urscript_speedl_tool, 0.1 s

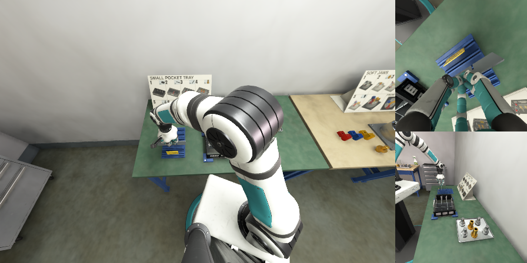R -153 681 355, 0 100 1, -4 -1 100, 2, tips 0 -2 145, 10 -2 148, 6 11 146, -6 11 146, -10 -2 149. Base. Camera 799, 0 85 53, 100 0 0

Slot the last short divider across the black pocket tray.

speedl(in_tool([-0.094, 0.014, -0.157, -0.01, 0.01, 0.48]), a=5)
rq_move(229)
set_thumb([0.000, 0.000, 0.000])
set_index([0.000, 0.000, 0.000])
set_middle([0.000, 0.000, 0.000])
set_ring([0.000, 0.000, 0.000])
set_little([0.000, 0.000, 0.000])
set_base([0.000, 0.000, 0.00])
